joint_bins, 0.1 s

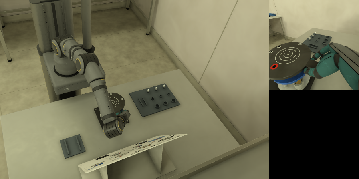R joints -11 65 -15 50 -131 -107 98, 463 137 115, -68 -6 -74, -6 100 -2, 11, tips 16 22 105, 16 53 105, 5 38 52. Torso joints 591. Base. Camera 1064 -196 1085, -55 37 -75, 44 89 12

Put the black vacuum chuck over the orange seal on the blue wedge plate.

128 128 128 128 128 128 127 0 128 128 128 128 128 128 128 128 128 128 128 128 128
